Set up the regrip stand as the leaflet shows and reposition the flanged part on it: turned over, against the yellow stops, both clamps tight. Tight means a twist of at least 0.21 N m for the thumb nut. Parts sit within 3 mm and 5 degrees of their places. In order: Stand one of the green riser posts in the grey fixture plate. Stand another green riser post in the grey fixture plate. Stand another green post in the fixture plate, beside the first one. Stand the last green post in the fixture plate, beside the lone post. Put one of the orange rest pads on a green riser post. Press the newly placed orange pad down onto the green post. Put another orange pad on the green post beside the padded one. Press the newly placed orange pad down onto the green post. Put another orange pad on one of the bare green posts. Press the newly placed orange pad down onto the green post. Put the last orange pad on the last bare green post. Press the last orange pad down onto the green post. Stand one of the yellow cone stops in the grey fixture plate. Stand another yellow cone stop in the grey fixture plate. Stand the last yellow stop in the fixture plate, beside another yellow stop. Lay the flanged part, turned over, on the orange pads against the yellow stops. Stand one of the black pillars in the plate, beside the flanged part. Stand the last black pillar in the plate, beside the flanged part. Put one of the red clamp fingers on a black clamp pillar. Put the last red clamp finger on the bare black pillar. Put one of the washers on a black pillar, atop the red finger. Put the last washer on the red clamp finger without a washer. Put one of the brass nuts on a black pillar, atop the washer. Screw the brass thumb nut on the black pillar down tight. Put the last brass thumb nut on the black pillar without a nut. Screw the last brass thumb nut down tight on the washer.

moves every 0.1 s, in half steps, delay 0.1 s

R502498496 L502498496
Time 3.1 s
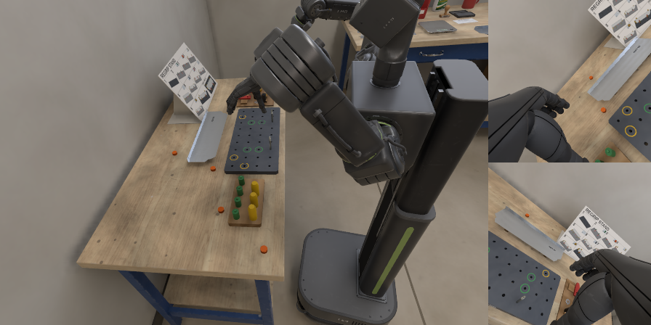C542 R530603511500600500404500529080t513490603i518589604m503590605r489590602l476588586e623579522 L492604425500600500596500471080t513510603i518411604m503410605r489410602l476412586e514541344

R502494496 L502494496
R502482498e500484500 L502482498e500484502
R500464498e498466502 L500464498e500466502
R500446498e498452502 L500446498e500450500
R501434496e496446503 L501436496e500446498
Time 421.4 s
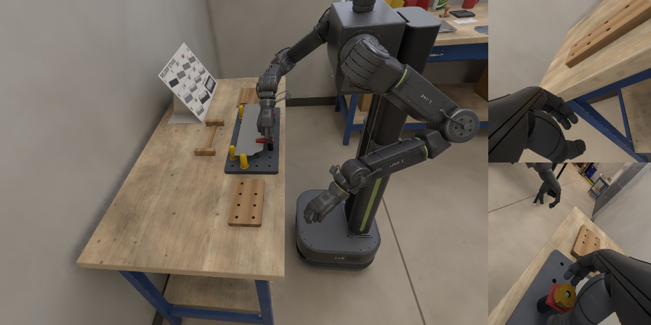C542 R510662463500600500478500402049t513506604i520568605m505568605r491533556l482533550e534628556 L537684378484598493591517538022t513478604i520443605m505443605r492466555l482467550e635622404

R502498502500466502500t500503500i499497500m500497500
R502500502500432502500i499498500m500499500
R500500502500408500500t500507500i499496500m500497500r500500499l500500499
R498500500498398500500t499500500i500500501m500500501r500501500l501500500
R500498498498396498500t500505500i500498500m500497500r500500499e447444455
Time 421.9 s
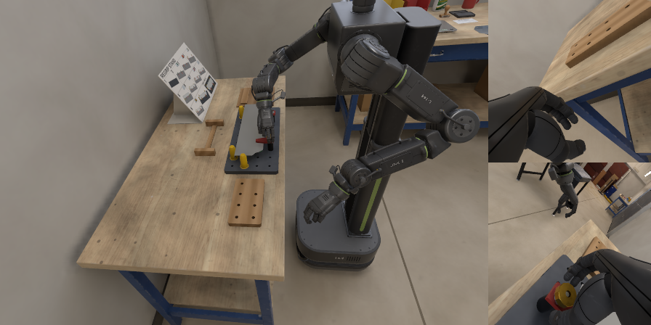C542 R510662463499600501507501400040t513513604i520566605m505566605r491533556l482533550e530624555 L537684378484599493591517538022t513478604i520443605m505443605r492466555l482467550e635622404

R500496500498400498500t500500501m500499500r500500501l500500501e440428450
R500496500498428500500t500504499i500497499m500497499r500500499l499500500
R500496502t500499500i501500500m500500499r500500501l500500501
Rm500501500r500501500l501500500
Ri500501500r500500501l501500500
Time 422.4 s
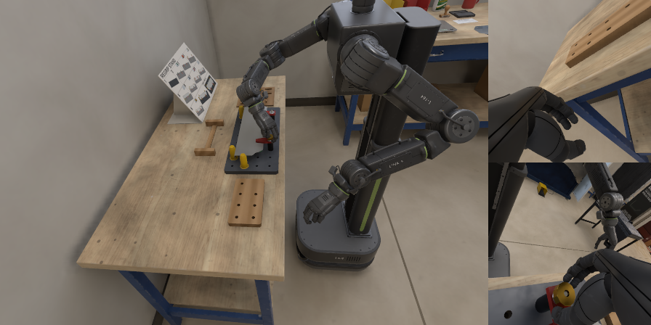C542 R509662463500600500560500420034t513516604i520563605m505563605r492534555l482533550e521614547 L537684378484599493591517538022t513478604i520443605m505443605r492466555l482467550e635622404

hold
hold
Rt500505500i500496500m500495500
Rr500500499
Rt500505500i500496500m500495500
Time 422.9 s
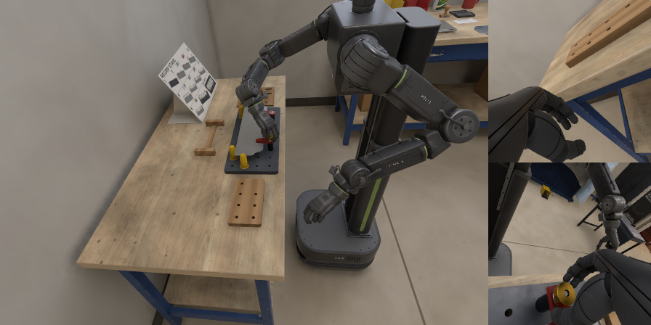C542 R509662463500600499563500422032t513517604i520562605m505562605r492534556l482533550e521614547 L537684378484599493591517538022t513478604i520443605m505443605r492466555l482467550e635622404

Rt500504500i500496500m500495500
Rt500504500i500496500m500495500
Rt500499500i500496500m500495500
Rt500505499i500498500m500498499
Rt501517495i499494498m500493497r500500498l500500498
Rt503528490i498489497m499489495
Rt503529489i498487496m499487495r500500497
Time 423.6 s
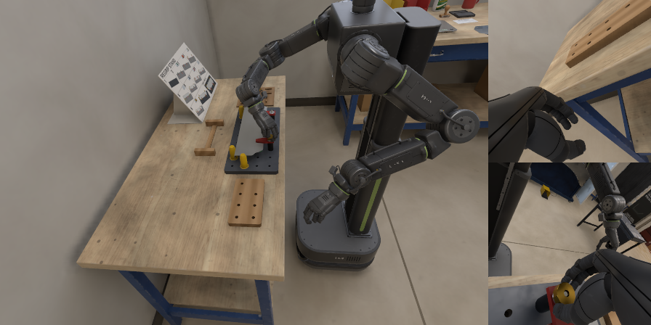C542 R509662463500600500563500422023t513522604i520558605m505557605r492534554l482533549e521614547 L537684378484599493591517538022t513478604i520443605m505443605r492466555l482467550e635622404

R502498500500510500500t503528489i498486496m499486494l501500498
R502498500500528500500r500500498e503496521
R502498500500546500500r500500498l501500498
R502498500500556500500r500500498l500500498
R504498501500560500500t504525491i498487496m501490496r500500498l500500498
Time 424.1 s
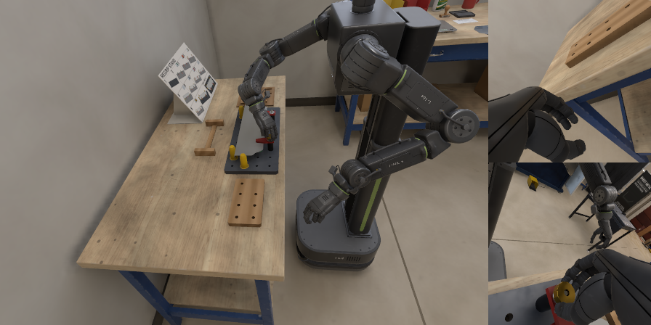C542 R509662463500600500549500413020t512523604i520557605m504555604r492534551l483533546e522613549 L537684378484599493591517538022t513478604i520443605m505443605r492466555l482467550e635622404

R504498501500562500500t504521493i498489497m501492497r500500498l500500498
R504498501500562500500t506521493r500501498
R504498501498562500500t508524491m500490496l500501499
R504498502498560500500t510526489i498488496m499489495
R504498502498562500500t512528489i498487496m499488495r500501499l500501499
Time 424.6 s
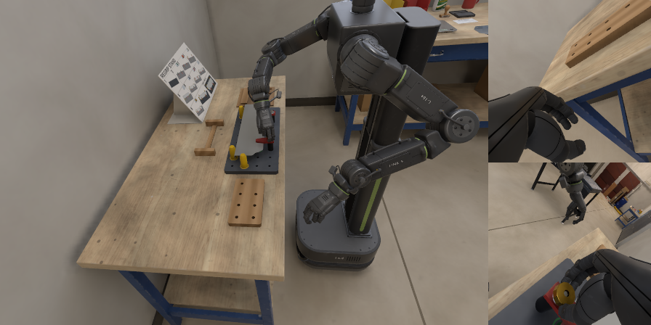C542 R509662463500600501513501401019t507524604i520556605m506555604r492534549l482533544e525615556 L537684378484599493591517538022t513478604i520443605m505443605r492466555l482467550e635622404

R502498502500552500500t514527489l500501499
R502498500500534502500t515527489m499487495
hold
Rt517527489r499501499l500501500
hold
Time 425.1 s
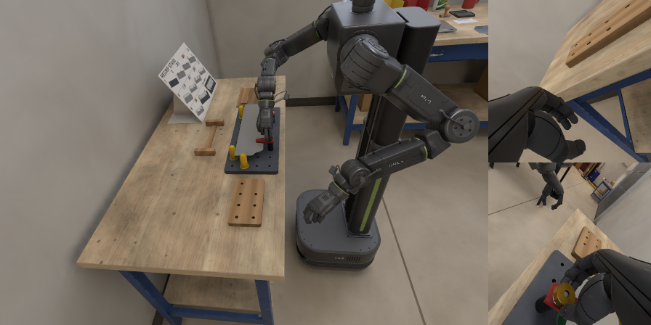C542 R509662463500600500482500402018t505524603i521555605m505555605r492535548l482535543e527618559 L537684378484599493591517538022t513478604i520443605m505443605r492466555l482467550e635622404

Rt519528488
R504498501500504500500
R504498502500518500500
R504498501500536500500t519528487i497487495
R504498501500548500500
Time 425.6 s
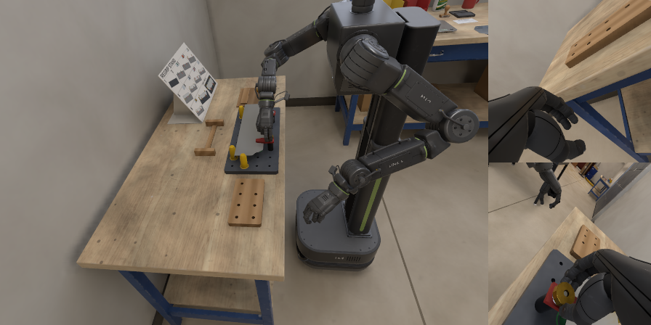C542 R509662463500600500477500403018t506524603i521555605m505555605r491536547l482535543e528618559 L537684378485599493591517538022t513478604i520443605m505443605r492466555l482467550e635622404

R504498501500552500500
R506498499500540500500
Rt518526488i497483494m500494497
hold
hold
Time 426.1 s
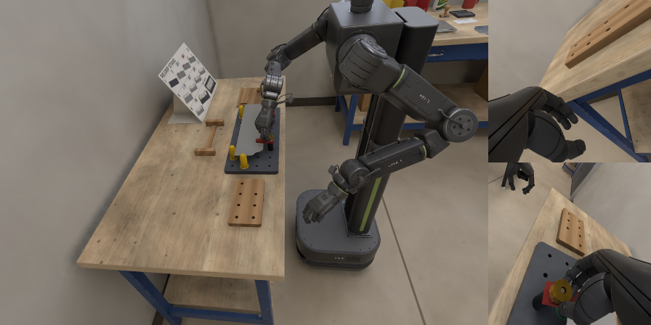C542 R508662464500600500452500412013t509527603i519557605m505549603r491536547l482535543e531623558 L537684378485599493591517538022t513478604i520443605m505443605r492466555l482467550e635622404

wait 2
Rt510513496i499492498m500498499
Rt499500500i500499500m500499500
Rt500499500i500501500m500501500
Rt502499500i500502500m500501500
Rt503499500i500502500m500502500
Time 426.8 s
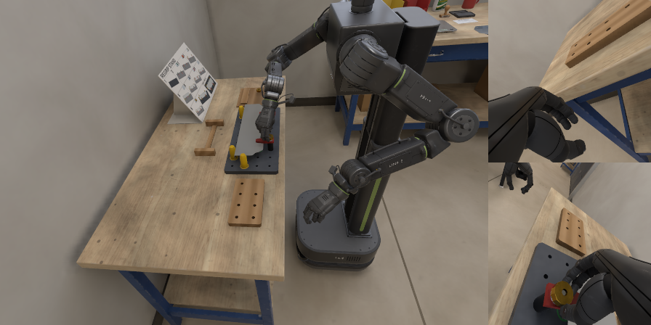C542 R508662463500600500452500412018t505524603i519558605m504551603r491536547l482535543e531623558 L537684378484599493591517538022t513478604i520443605m505443605r492466555l482467550e635622404

Rt504499500i500503500m500502499
Rt506491500i500508500m501509500r500500502l500498502
Rt509490501i501506500m501512501r500499503l500499502
Rt509491501i501503500m501512501r500498506l501498504
Rt503497501i501499500m501505501l500499502
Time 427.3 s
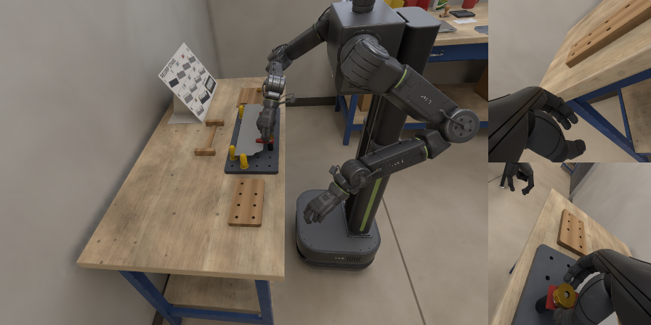C542 R509662463500600500452500412037t512514604i519565605m505563604r491535549l481534545e531623558 L537684378484599493591517538022t513478604i520443605m505443605r492466555l482467550e635622404

Rt500501501m500500501r500500503
Rm500498501r500500502l500500501
R502498502500488500500t499502500
R502498502500466500500r500500502l501500501
R502500502500446500500l501500501e475458509
